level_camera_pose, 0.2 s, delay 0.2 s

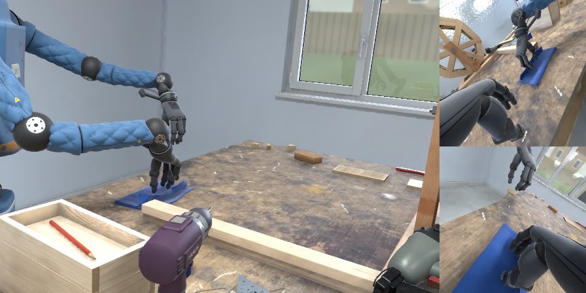R -151 416 1229, -13 99 6, 43 0 90, 42, tips 17 17 123, 26 76 124, 6 76 124, -13 40 67. L -154 328 1502, 0 100 -1, -58 0 81, 42, tips 17 -17 124, 26 -76 125, 6 -76 125, -13 -41 67. Camera 453, 2 22 97, 100 -7 0
R462604557487599506543500590042t500500500i500500500m500500500r500500500 L462582626500600499442500581042t500500500i500500500m500500500r500500500

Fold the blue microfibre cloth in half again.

R469598569495600502543500590042 L461582626500600499442501581043
